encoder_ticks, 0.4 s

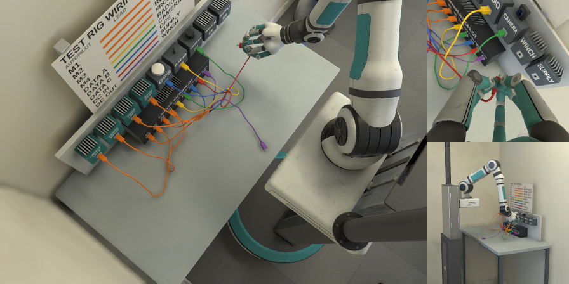R joints 48 49 122 -82 -51 121, 506 -202 1046, 71 37 -60, 26 -93 -26, 7, tips 0 -10 141, 5 -2 138, 7 8 140, -3 14 142, -12 -11 142. Torso joints 918. Base. Camera 192 420 2126, 16 -24 -96, -79 -61 2
2591,2600,3435,1113,1465,3426,7,0,-10,141,5,-2,138,7,8,140,-3,14,142,-12,-11,142,918,0,0,2048

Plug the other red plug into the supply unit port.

2528,2612,3426,1432,1506,3385,0,0,2,132,-11,3,126,-6,-9,125,7,-10,124,10,5,124,918,0,0,2048
